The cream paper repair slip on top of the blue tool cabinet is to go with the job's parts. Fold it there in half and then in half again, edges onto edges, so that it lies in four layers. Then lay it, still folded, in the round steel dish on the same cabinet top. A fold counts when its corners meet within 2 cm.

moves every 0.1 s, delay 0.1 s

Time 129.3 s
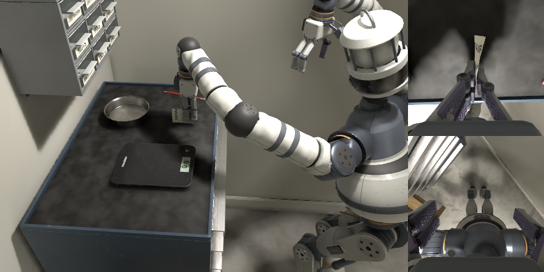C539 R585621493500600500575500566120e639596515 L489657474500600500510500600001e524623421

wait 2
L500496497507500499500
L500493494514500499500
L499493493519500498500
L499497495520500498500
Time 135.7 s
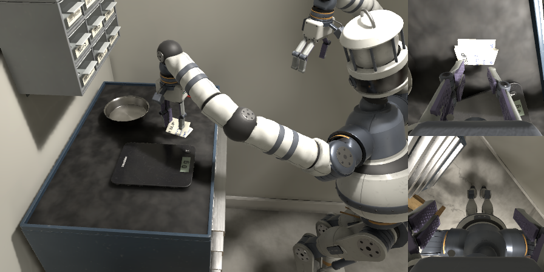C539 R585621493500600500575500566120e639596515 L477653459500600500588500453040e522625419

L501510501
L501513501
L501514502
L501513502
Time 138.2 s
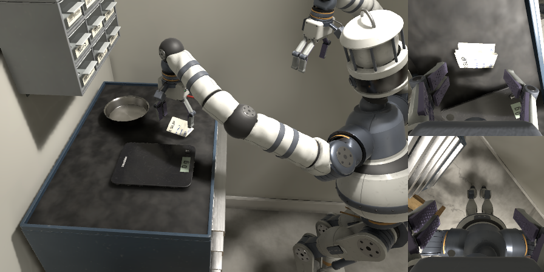C539 R585621493500600500575500566120e639596515 L478653462500600500587500451094e523624421

hold
hold
L500500500500500500460
L500500500500500500460
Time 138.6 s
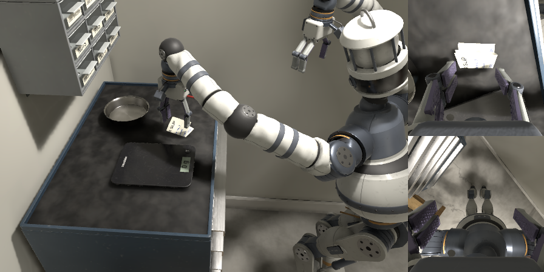C539 R585621493500600500575500566120e639596515 L478653462500600500587500451054e523624421

L500500500500500500460
hold
hold
hold
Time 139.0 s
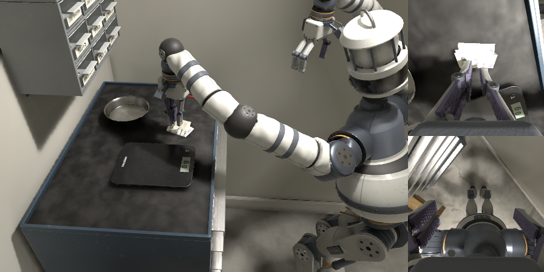C539 R585621493500600500575500566120e639596515 L478653462500600500587500451014e523624421

hold
L500501500
L500503500
L501506501
L501511502e496509494
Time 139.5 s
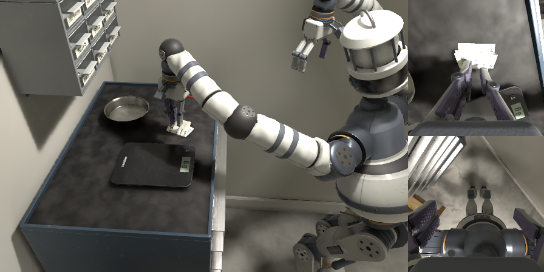C539 R585621493500600500575500566120e639596515 L478654462500600500587500451014e523625420

L501515503
L501516503
L501515502
L501512501
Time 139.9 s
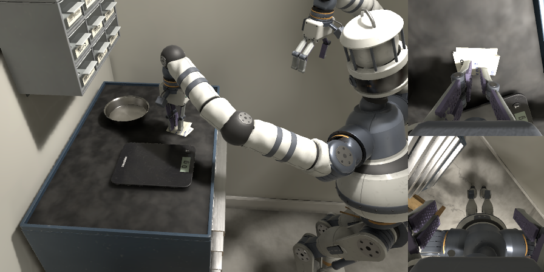C539 R585621493500600500575500566120e639596515 L478659463500600500587500451014e521628418

L501510500
L500506500
L500503500
hold
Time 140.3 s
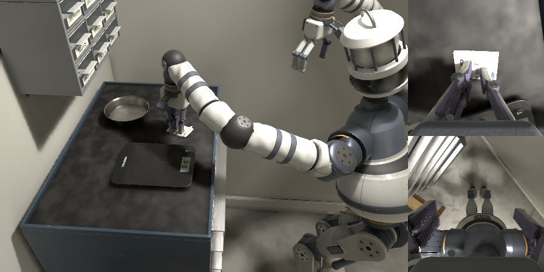C539 R585621493500600500575500566120e639596515 L479662463500600500587500451014e521629417

hold
L500496500
L499488499500500500512
L498482497
L498481495500500500540
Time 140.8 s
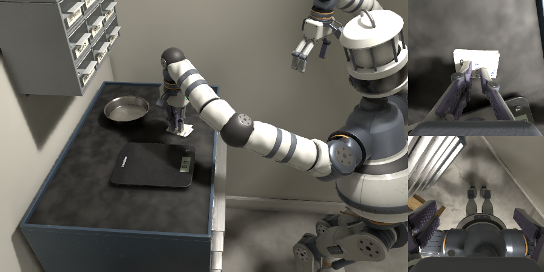C539 R585621493500600500575500566120e639596515 L478659463500600500587500451014e521628418

L498487496500500500540
L499495498500500500540
L499500500500500500540
L500500500500500500540
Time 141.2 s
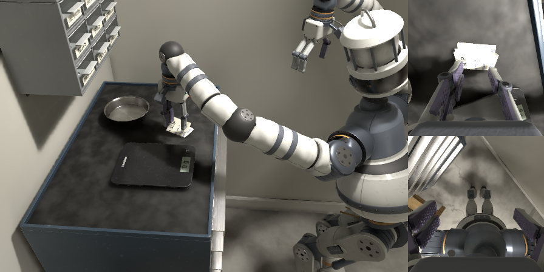C539 R585621493500600500575500566120e639596515 L478655462500600500587500451054e522626419

L500500500500500500540
hold
hold
hold
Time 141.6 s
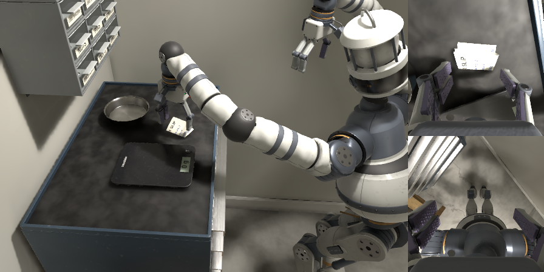C539 R585621493500600500575500566120e639596515 L478655462500600500587500451094e522626419

hold
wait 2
L505495509500503500476
L509491516500505500460
L508491515500504500460
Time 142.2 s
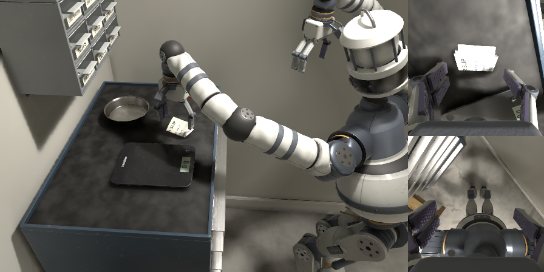C539 R585621493500600500575500566120e639596515 L479654465500600500586500448094e523625422

L503496506500502500460
L500500500500500500500
L500501499500500500461
hold
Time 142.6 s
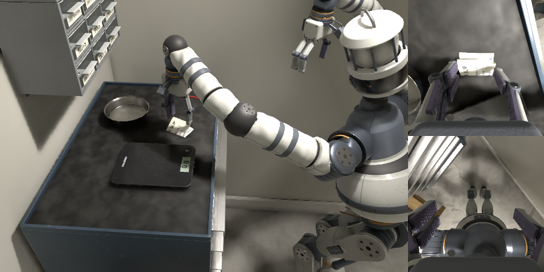C539 R585621493500600500575500566120e639596515 L480653466500600500585500447054e523624423

hold
hold
hold
hold
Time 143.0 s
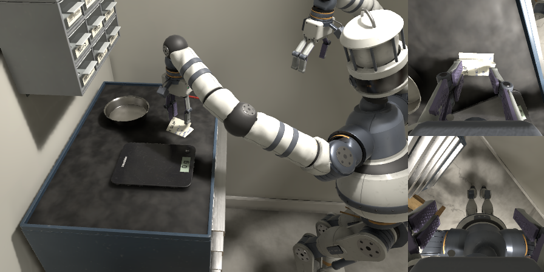C539 R585621493500600500575500566120e639596515 L480653466500600500585500447046e523624423

hold
L500503500
L500506501
L501511502
L502515503
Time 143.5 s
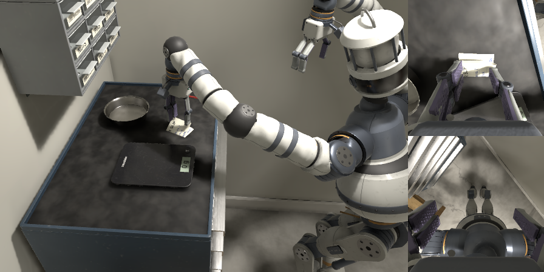C539 R585621493500600500575500566120e639596515 L480655466500600500585500447046e523625422

L502517502
L501516501
L500513501
L500511501
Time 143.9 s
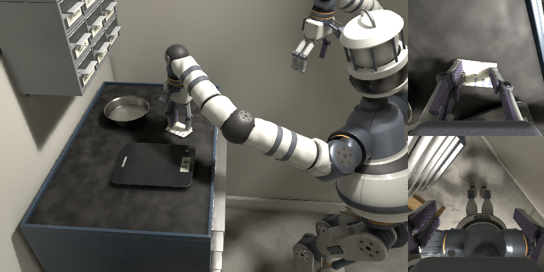C539 R585621493500600500575500566120e639596515 L481661467500600500585500447046e521628419

L500508501
L500505500
hold
hold
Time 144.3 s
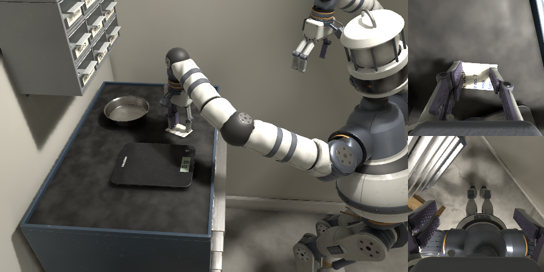C539 R585621493500600500575500566120e639596515 L481662467500600500585500447046e521628418

hold
L500496500
L499488498500500500511
L493481490
L489481481500500500540
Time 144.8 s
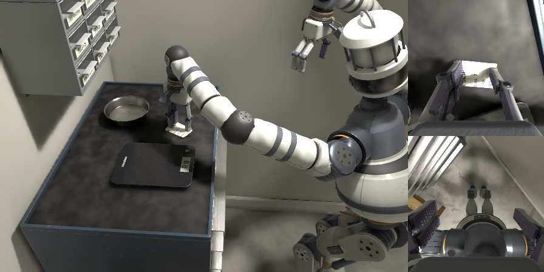C539 R585621493500600500575500566120e639596515 L480658466500600500585500447046e522627419

L490488483500500499540
L495496492500500500540
L499499499499500500526
hold
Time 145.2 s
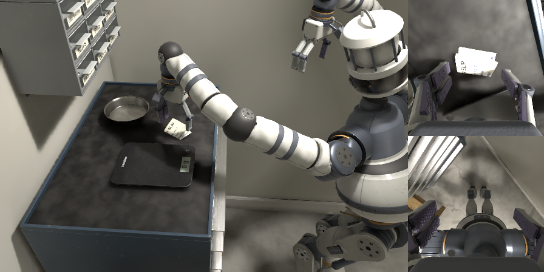C539 R585621493500600500575500566120e639596515 L477655462500600500585500447087e522625419

hold
hold
hold
L497500498500504501500
L494500495500508501500
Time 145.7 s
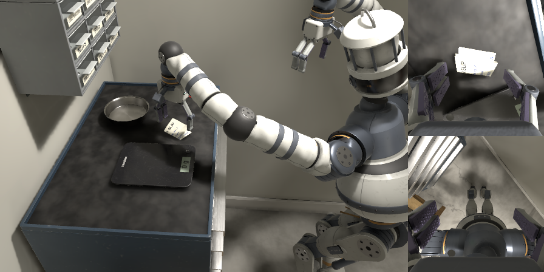C539 R585621493500600500575500566120e639596515 L477655462500600500584500446094e522625420

L492500492500510500500
L492500492500510500500
hold
hold
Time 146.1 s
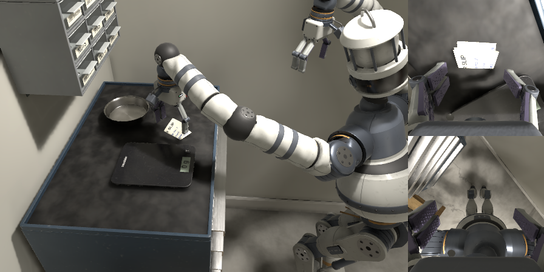C539 R585621493500600500575500566120e639596515 L474655459500600500577500436094e522625420

L500500500500500500500
L500500500500500500460
L500500500500500500460
L500500500500500500460
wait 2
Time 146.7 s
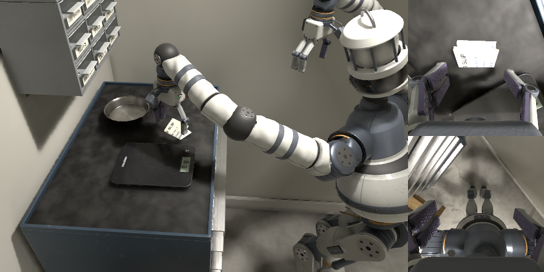C539 R585621493500600500575500566120e639596515 L474655459500600500577500436091e522625420

L500500500500500500460
L500500500500500500460
L500500500500500500460
L500500500500500500460
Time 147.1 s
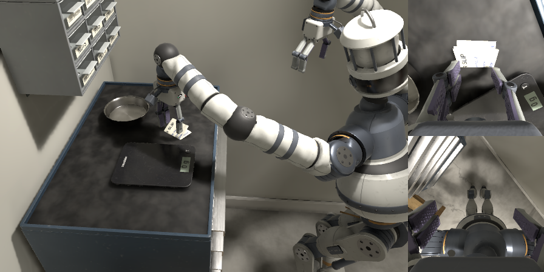C539 R585621493500600500575500566120e639596515 L474655459500600500577500436054e522625420

L500500500500500500460
L500500500500500500460
L500500500500500500473
hold
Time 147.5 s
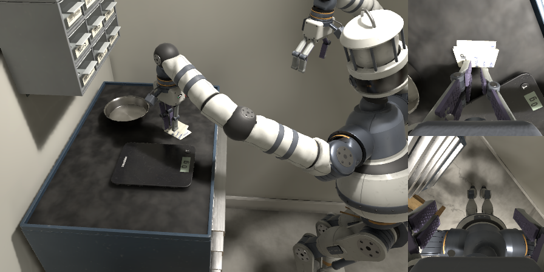C539 R585621493500600500575500566120e639596515 L474655459500600500577500436014e522625420

hold
hold
hold
L500502500
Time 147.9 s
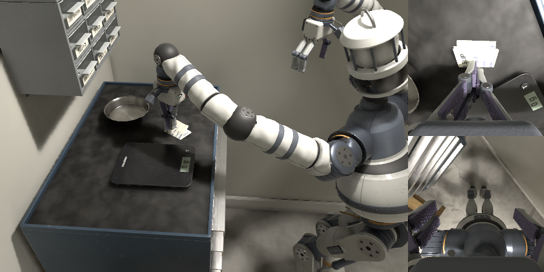C539 R585621493500600500575500566120e639596515 L474655459500600500577500436000e522625420

L500509501
L501516501
L501517501
L501514501
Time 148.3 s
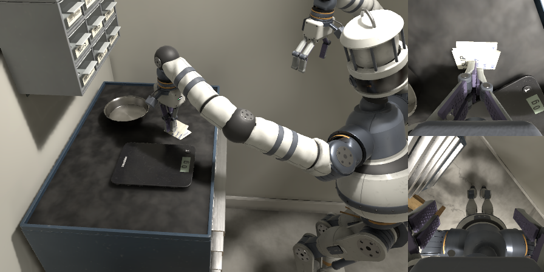C539 R585621493500600500575500566120e639596515 L475659459500600500577500436000e521628417

L500512500e497509494
L500512500
hold
hold
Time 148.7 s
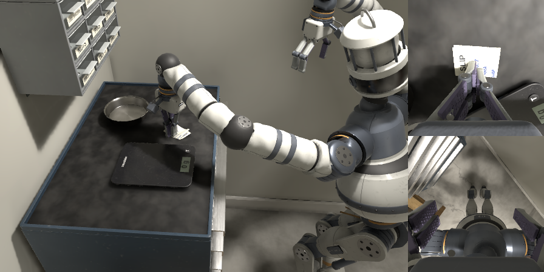C539 R585621493500600500575500566120e639596515 L475663459500600500576500436000e521630416

hold
L499505500
L499498500
L499491499
L499484499
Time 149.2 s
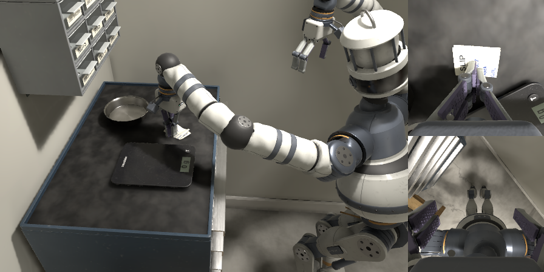C539 R585621493500600500575500566120e639596515 L475662459500600500577500436000e521629417

L499481499500500500525
L499487499
hold
hold
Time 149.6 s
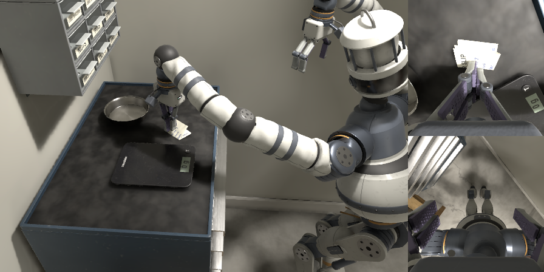C539 R585621493500600500575500566120e639596515 L474657459500600500577500436000e522626420

hold
hold
hold
L500500500
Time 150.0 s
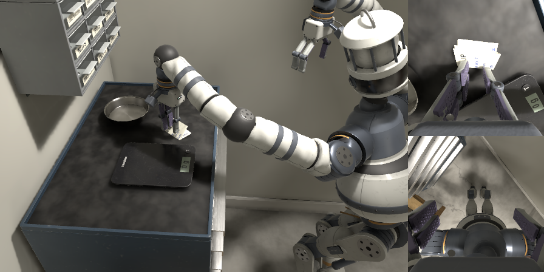C539 R585621493500600500575500566120e639596515 L474657459500600500577500436025e522626420

L500501500
L501505501
L501510501
L501512501
L501512501
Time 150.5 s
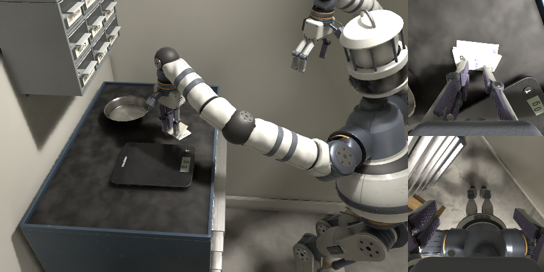C539 R585621493500600500575500566120e639596515 L475660459500600500577500436025e521628418

L501512501
L500512500
hold
hold
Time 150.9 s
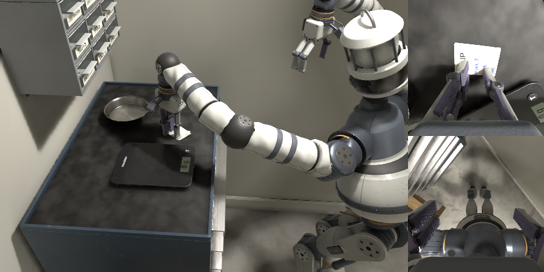C539 R585621492500600500575500566120e639596515 L475662459500600500577500436025e521629416

hold
L499505500
L499499500
L499490500
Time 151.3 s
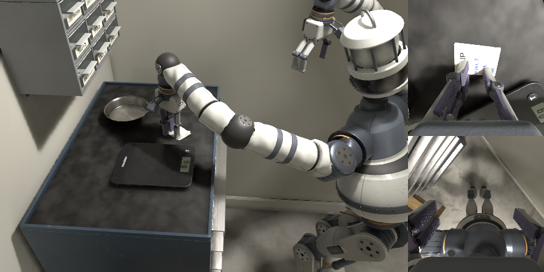C539 R585621493500600500575500566120e639596515 L475662459500600500576500436025e521629417

L499482499
L499478498500500500540
L500484499500500500540
L500493500500500500540
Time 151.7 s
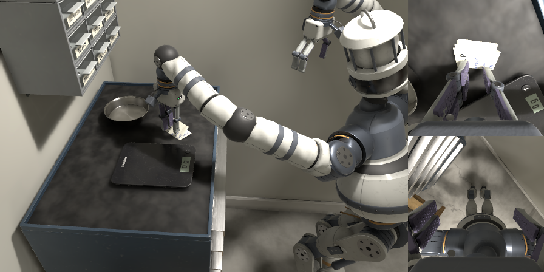C539 R585621493500600500575500566120e639596515 L474655459501600500577500436025e522625421

L500499500500500501540
L499501500500500501540
L499500500500500500540
L500500500500500500537
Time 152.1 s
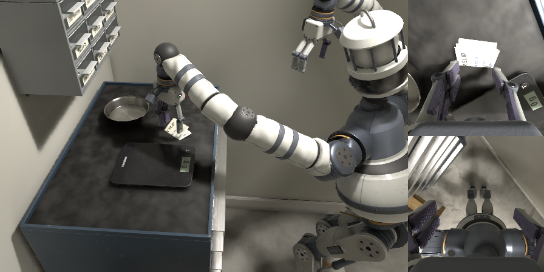C539 R585621493500600500575500566120e639596515 L474655459500600500577501436065e523625420

hold
L500500499500500500500
L500501500
hold
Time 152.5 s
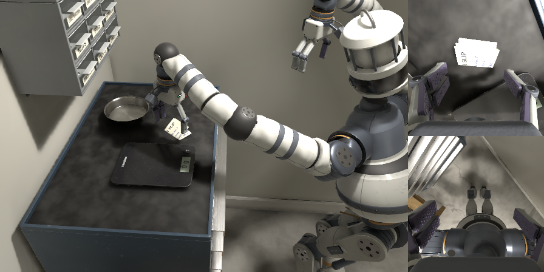C539 R585621493500600500575500566120e639596515 L474655459500600500576500436094e523625420

hold
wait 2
L501500502500505500500
L501500503500509500460
L501500503500508500460
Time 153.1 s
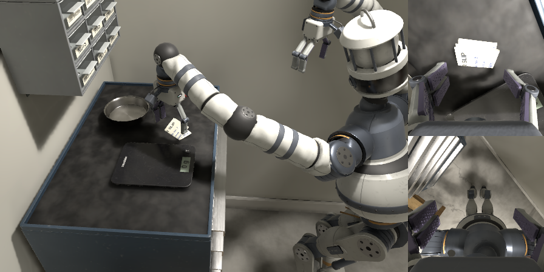C539 R585621493500600500575500566120e639596515 L475655459500600500574500433094e523625420

L501500502500503500460
hold
L500500500
L500500499500500500460
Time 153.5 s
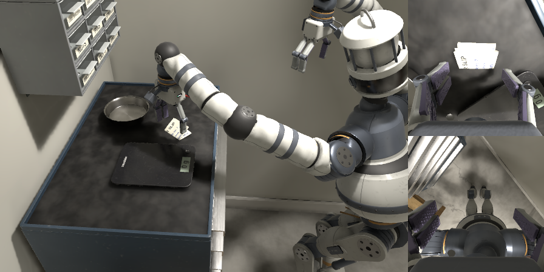C539 R585621493500600500575500566120e639596515 L475655460500600500571500429067e523625421

L500500499500500500481
L500500500
L500501501
L501507501
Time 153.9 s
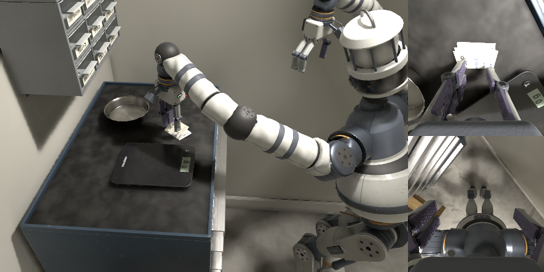C539 R585621493500600500575500566120e639596515 L475655460500600500571500429036e523625421

L501514501e494510493
L501517501
L501515501
L501512501
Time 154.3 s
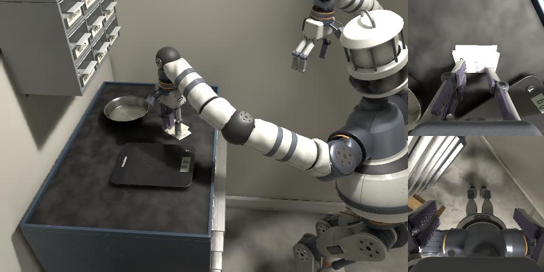C539 R585621493500600500575500566120e639596515 L475659460500600500571500429036e521628418

L500510500
hold
hold
hold
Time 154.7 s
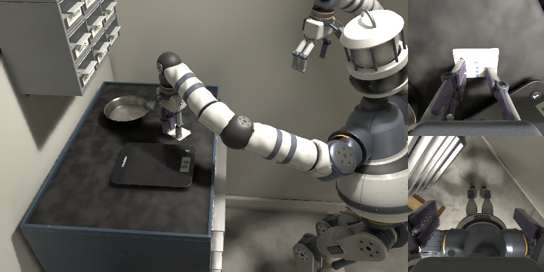C539 R585621493500600500575500566120e639596515 L476662460500600500571500429036e521629416

hold
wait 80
L499497500
L499489499
L499482499
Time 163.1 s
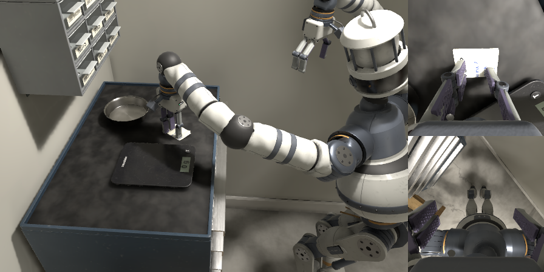C539 R585621493500600500575500566120e639596515 L475661460500600500571500429036e521629417

L499479498500500500540
L499486499500500500540
L499495500499500500540
L499500501499500500540
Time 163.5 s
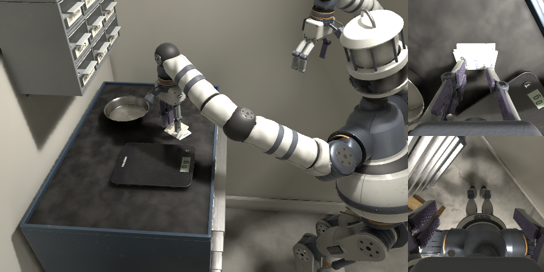C539 R585621493500600500575500566120e639596515 L475655460500600501571500429037e522626421

L500500500500500500540
L500500500500500500531
hold
hold
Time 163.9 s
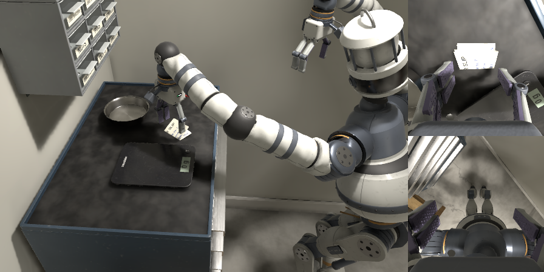C539 R585621493500600500575500566120e639596515 L475655460500600500571500429076e522625421

hold
hold
hold
hold
